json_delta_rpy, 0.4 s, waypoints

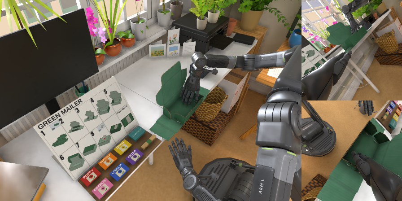R 463 -125 779, 3 -49 -87, -3 87 -49, 29, tips 56 104 74, 27 143 97, 4 153 102, -18 145 97, -40 123 85. L 291 268 684, 37 -29 -88, -68 55 -48, 29, tips 56 -104 74, 27 -144 97, 4 -154 102, -17 -142 102, -40 -123 85. Base. Camera 52 760 1609, 48 -54 -69, -76 -65 -2

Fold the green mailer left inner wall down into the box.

{"right": {"position": {"x": -1.8, "y": -4.4, "z": -6.6}, "rotation": {"roll": -3.0, "pitch": 0.6, "yaw": 0.0}, "grip": 0.15, "thumb": {"thumb_x": 0.5, "thumb_y": 0.1, "thumb_z": -0.1}, "index": {"index_x": 0.0, "index_y": -0.4, "index_z": 0.1}, "middle": {"middle_x": 1.0, "middle_y": -10.7, "middle_z": 10.6}, "ring": {"ring_x": -0.8, "ring_y": -0.3, "ring_z": 0.4}, "little": {"little_x": -0.1, "little_y": 0.0, "little_z": 0.0}}, "left": {"position": {"x": -1.0, "y": 0.5, "z": -10.9}, "rotation": {"roll": -0.8, "pitch": -0.6, "yaw": 1.2}, "thumb": {"thumb_x": -0.5, "thumb_y": 0.1, "thumb_z": -0.3}, "index": {"index_x": 0.6, "index_y": -0.7, "index_z": -0.8}, "middle": {"middle_x": -0.4, "middle_y": -0.5, "middle_z": -0.3}, "ring": {"ring_x": -0.9, "ring_y": -3.4, "ring_z": -4.3}, "little": {"little_x": 0.0, "little_y": -0.1, "little_z": 0.1}}}
